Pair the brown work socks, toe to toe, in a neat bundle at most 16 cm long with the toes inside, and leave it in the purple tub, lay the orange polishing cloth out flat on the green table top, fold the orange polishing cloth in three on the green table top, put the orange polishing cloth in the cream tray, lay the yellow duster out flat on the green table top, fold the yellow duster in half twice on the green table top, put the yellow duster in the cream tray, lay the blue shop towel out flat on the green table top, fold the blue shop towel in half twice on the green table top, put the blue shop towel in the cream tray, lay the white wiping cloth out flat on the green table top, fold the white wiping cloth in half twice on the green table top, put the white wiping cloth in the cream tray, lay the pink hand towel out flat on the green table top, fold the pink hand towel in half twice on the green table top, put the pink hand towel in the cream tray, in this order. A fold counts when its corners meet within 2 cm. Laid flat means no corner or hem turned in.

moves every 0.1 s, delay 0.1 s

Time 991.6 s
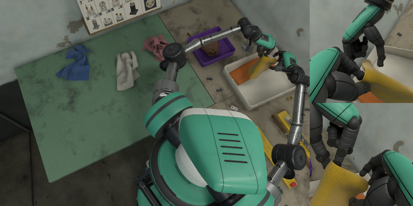C567 R650754414478588542531466589029t515517624i515577626m507544574r490540566l479539559e632730292 L636747419521598497403521514000t516462626i519447626m506455563r490457556l478458551e525726403

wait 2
Rt500503500i500497500
R500499500t500505500i500494500
Rt500505500i500494500
Rt500504500i500494500
Rt500504500i500494500
Rt500504500i500494500
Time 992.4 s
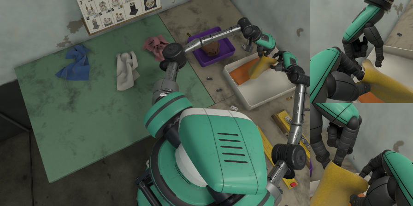C567 R650754414478588542531466589018t515523624i515569626m507544574r490540566l479539559e632730292 L636747419521598497403521514000t516462626i519447626m506455563r490457556l478458551e525726403

Rt500504500i500494500
Rt500504500i500494500
Rt500505500i501494500
Rt500505500i501493500
Rt500505500i501493500
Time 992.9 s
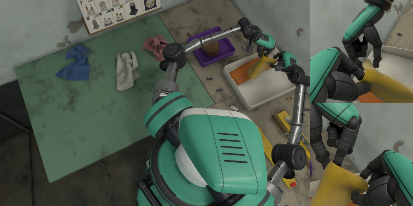C567 R650754414478588542531466589007t515530624i516559626m507544574r490540566l479539559e632730292 L636747419521598497403521514000t516462626i519447626m506455563r490457556l478458551e525726403

Rt500505500i501493500
Rt500505500i501493499
Rt500506500i501493498
Rt500507499i501493498
Rt500508499i500496499
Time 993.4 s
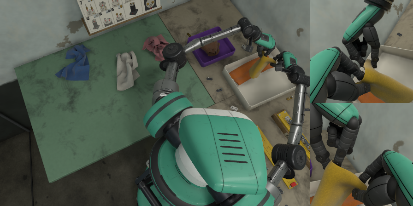C567 R650754414478588542531466589000t515534625i517551626m507544574r490540566l479539559e632730292 L636747419521598497403521514000t516462626i519447626m506455563r490457556l478458551e525726403

Rt500505499i500499500
Rt501510497i501494498m500500499r500500499l500500499
Rt502514496i502489496m500500497r500500497l501500497
Rt502516495i502486495
Rm500500497r500500497l501501497
Rm500500497r500500497
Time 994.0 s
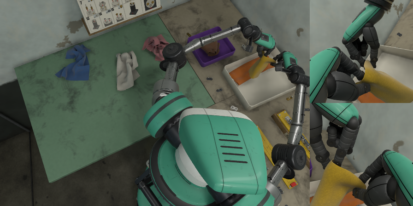C567 R650754414478588542531466589000t514535625i517550625m507544571r490540562l479540556e632730292 L636747419521598497403521514000t516462626i519447626m506455563r490457556l478458551e525726403

Rm500500497r500500497l500500498
Rm500500497r500500497l500500498
Rm500500497r500500497l500500498
Rm500500497l500501498
R501500500500500499500m500500497r500501498l500501498 L501500500
R506500498500504497500m500500497 L507502502499500498500
R511500497500508494500m500501498l500501499 L514504504498500495500
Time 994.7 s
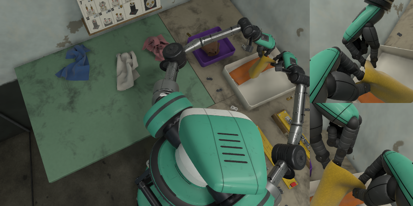C567 R651754414480589542532465588000t514535625i517550625m507544564r491541557l479541552e632730292 L637747419522597497403522514000t516462626i519447626m506455563r490457556l478458551e526727402

R514500495500510493500r499501499 L518505505497499494500
R514500495500511493500m500501499 L520505506496499494500
R515500495500511493500r499501499 L520505506496499494500
R515500496500511492500r500502499 L519505505497499493500
R515500496499511492500 L519505505497499493500
